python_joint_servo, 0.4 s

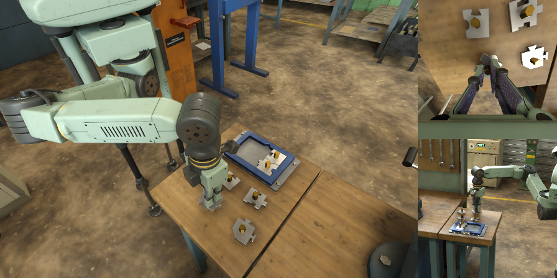R joints 61 109 -81 105 -69 93 -44, 694 -46 50, 0 0 -100, 100 0 0, 12. Torso joints 581. Base. Camera 924 -182 523, -58 38 -72, 60 80 -7
arm.servo_j([1.068, 1.904, -1.413, 1.829, -1.207, 1.629, -0.772])
arm.gripper.move(0.012)
torso.move(0.581)
base.move(0.000, 0.000, 0.000)

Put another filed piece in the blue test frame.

arm.servo_j([1.018, 1.922, -1.351, 1.817, -1.173, 1.684, -0.923])
arm.gripper.move(0.006)
